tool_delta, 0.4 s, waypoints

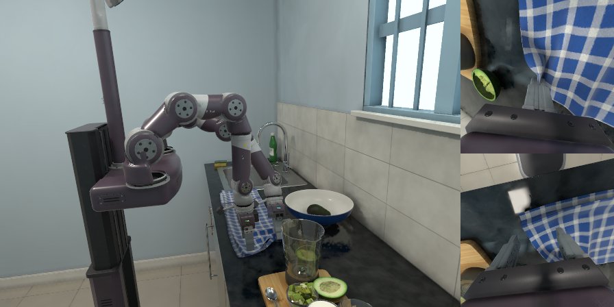R 34 565 943, 5 100 2, -14 -1 99, 75. L 160 588 1004, 6 90 -43, -13 43 89, 4. Camera 1513, -1 24 97, 100 6 0

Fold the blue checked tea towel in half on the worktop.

R498500508498500491500 L500498501500500500496
